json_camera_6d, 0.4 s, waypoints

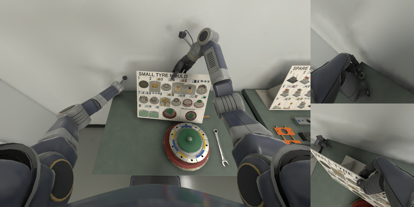R 99 -148 618, -52 83 21, -7 -28 96, 0, tips 16 39 124, 21 51 125, 6 50 125, -12 48 121, -27 48 108. L -306 -78 909, 12 38 92, 86 42 -29, 17, tips 17 -25 106, 17 -70 107, 6 -43 75, -10 -40 66, -21 -39 60. Base. Head 0 56. Camera 704, 0 -56 -83
{"right": {"position": [0.099, -0.148, 0.618], "rotation": [-0.851, -0.484, -0.204, -0.069, -0.282, 0.957], "gripper": 0.000, "thumb": [0.016, 0.039, 0.124], "index": [0.021, 0.051, 0.125], "middle": [0.006, 0.050, 0.125], "ring": [-0.012, 0.048, 0.121], "little": [-0.027, 0.048, 0.108]}, "left": {"position": [-0.306, -0.078, 0.909], "rotation": [0.492, -0.824, 0.283, 0.863, 0.417, -0.286], "gripper": 0.017, "thumb": [0.017, -0.025, 0.106], "index": [0.017, -0.070, 0.107], "middle": [0.006, -0.043, 0.075], "ring": [-0.010, -0.040, 0.066], "little": [-0.021, -0.039, 0.060]}, "base": [0.000, 0.000, 0.000], "head": [0.002, 0.972]}

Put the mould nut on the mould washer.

{"right": {"position": [0.099, -0.149, 0.618], "rotation": [-0.851, -0.485, -0.200, -0.069, -0.276, 0.959], "gripper": 0.000, "thumb": [0.019, 0.080, 0.099], "index": [0.019, 0.028, 0.112], "middle": [0.005, 0.041, 0.119], "ring": [-0.011, 0.041, 0.117], "little": [-0.026, 0.049, 0.108]}, "left": {"position": [-0.306, -0.077, 0.910], "rotation": [0.491, -0.823, 0.285, 0.863, 0.416, -0.285], "gripper": 0.009, "thumb": [0.018, -0.028, 0.107], "index": [0.018, -0.063, 0.108], "middle": [0.006, -0.043, 0.075], "ring": [-0.010, -0.040, 0.066], "little": [-0.021, -0.039, 0.059]}, "base": [0.000, 0.001, 0.000], "head": [0.001, 0.972]}
